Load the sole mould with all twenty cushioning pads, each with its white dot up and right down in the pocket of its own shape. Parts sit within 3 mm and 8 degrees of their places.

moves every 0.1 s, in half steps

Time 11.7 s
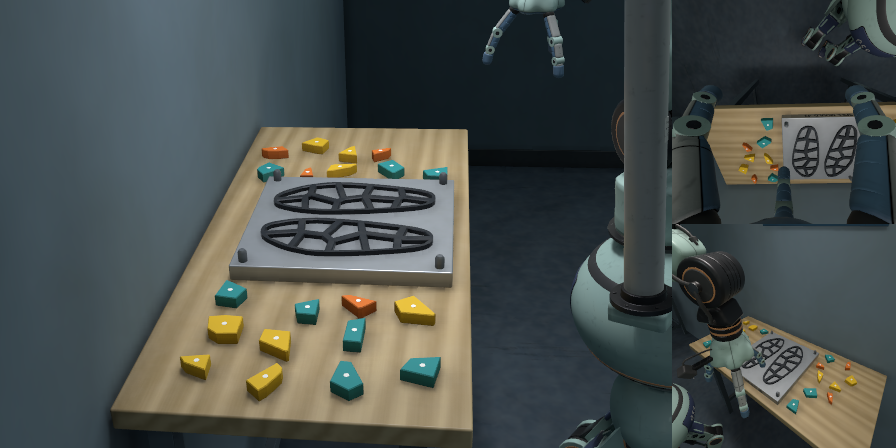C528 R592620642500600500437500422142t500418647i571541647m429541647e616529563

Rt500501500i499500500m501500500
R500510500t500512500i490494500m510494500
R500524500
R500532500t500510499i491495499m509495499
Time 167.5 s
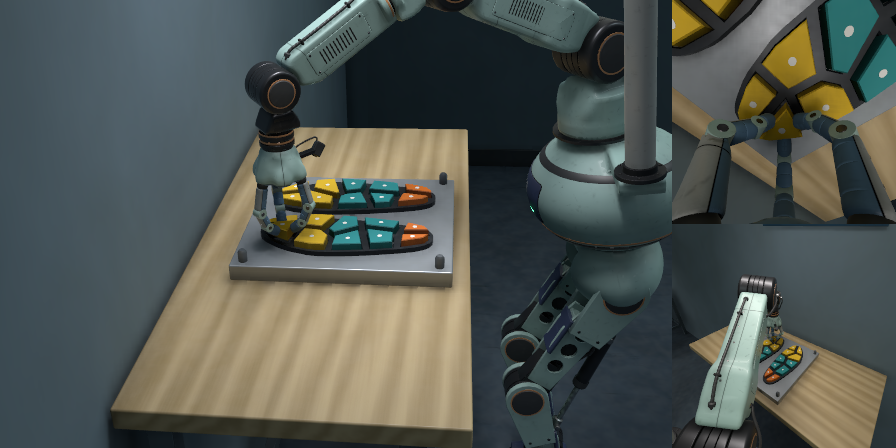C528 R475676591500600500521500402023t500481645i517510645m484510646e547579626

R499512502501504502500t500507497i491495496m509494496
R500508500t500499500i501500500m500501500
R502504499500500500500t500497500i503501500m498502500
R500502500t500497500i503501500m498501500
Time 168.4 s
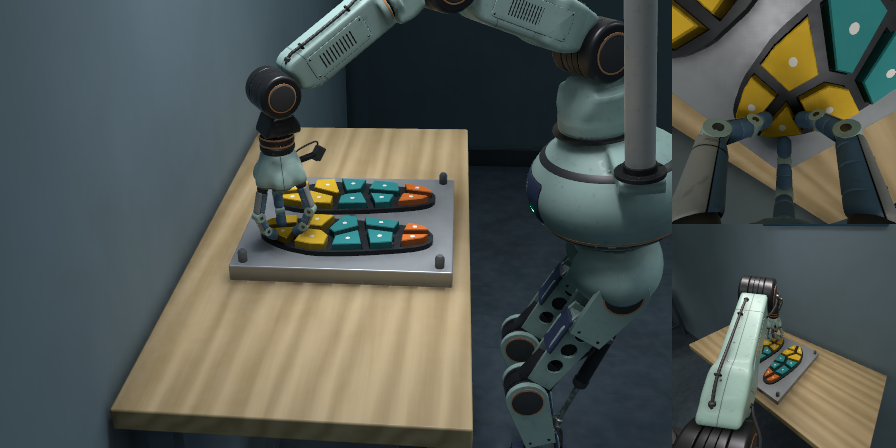C528 R475678591500600500520500402030t500476645i520511645m481512646e547580626

R500492500
R500484500i501501500m498501500
R502470501t500499501i502501501m497501500
R509456504t500493501i506504501m493504500
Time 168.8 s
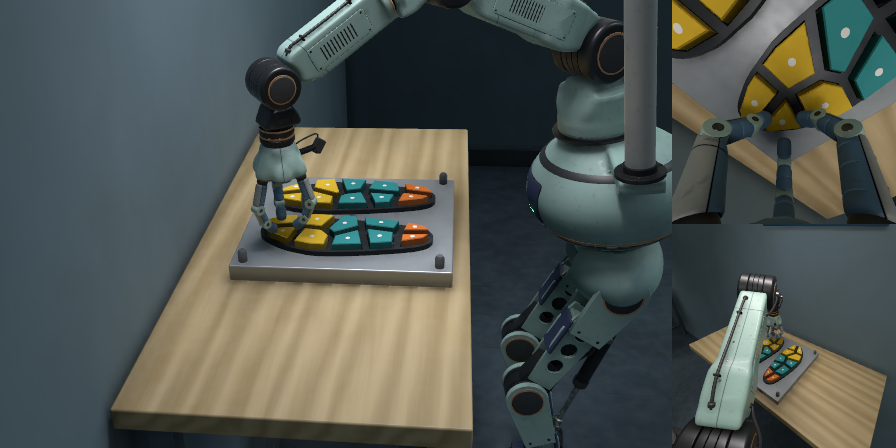C528 R475673591500600500520500402034t500475646i522513646m479513646e548578627

R524444512t500481501i516509501m483509501
R542438521t500471500i525514500m475515500
R563434531t500465500i531518500m469518500
R581434541t500464500i533519500m467519500
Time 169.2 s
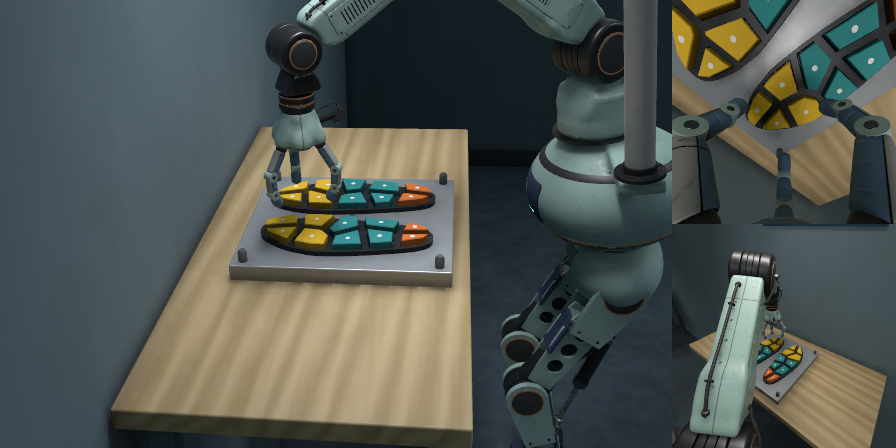C528 R484661595499600500520500402090t500446647i545526647m455527647e556564631

R593432546t500475500i525514499m475514499
R595434547t500487500i514508499m486508499
R586440544t500493499
R573450537m498501500
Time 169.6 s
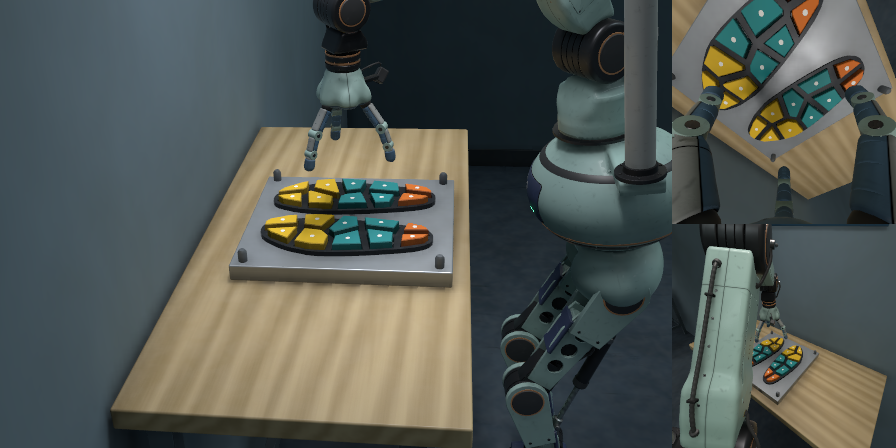C528 R505646606499600499520500402142t500418647i571541647m429541647e573545640

R551464525t500499500
R532478516
R512492507t500501500
R503498503
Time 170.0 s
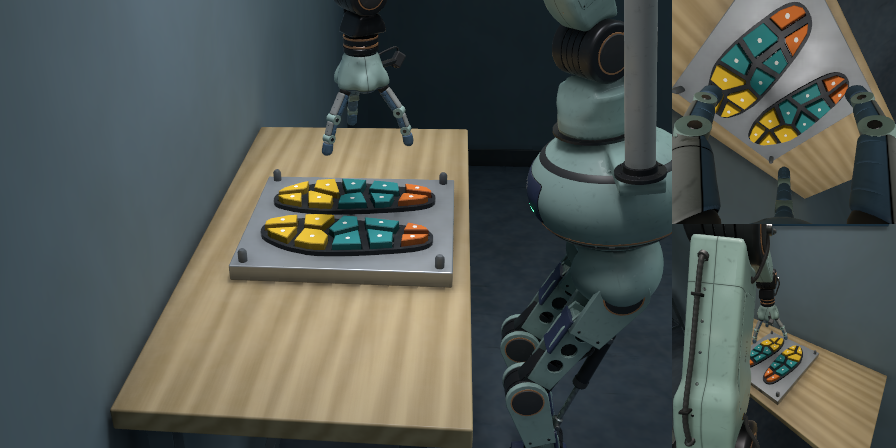C528 R511642608499600500520500402142t500418647i571541647m429541647e581540644

R500500500
hold
hold
hold
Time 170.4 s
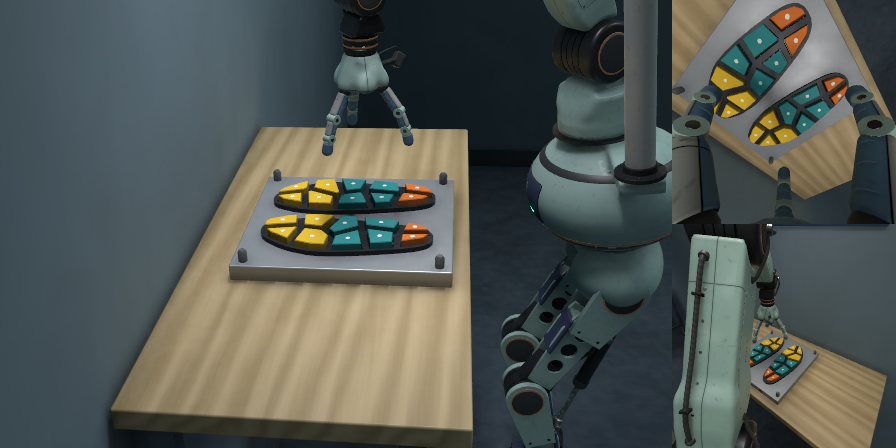C528 R511642608500600500520500402142t500418647i571541647m429541647e581540644

hold
hold
hold
hold
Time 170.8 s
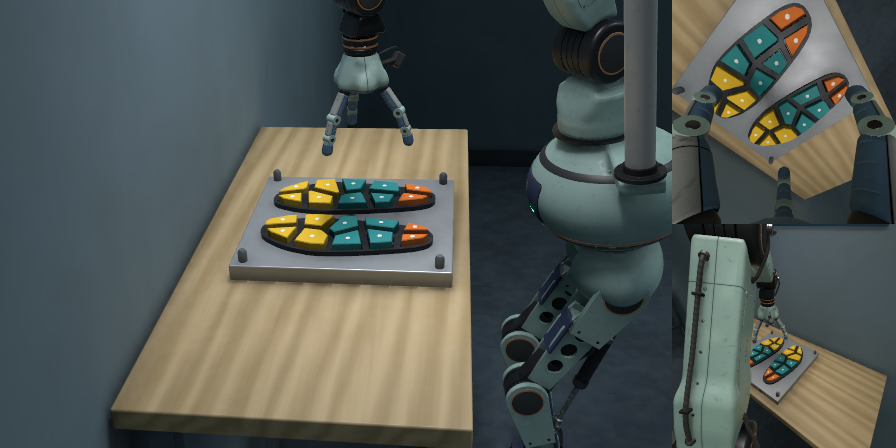C528 R511642608500600500520500402142t500418647i571541647m429541647e581540644

done
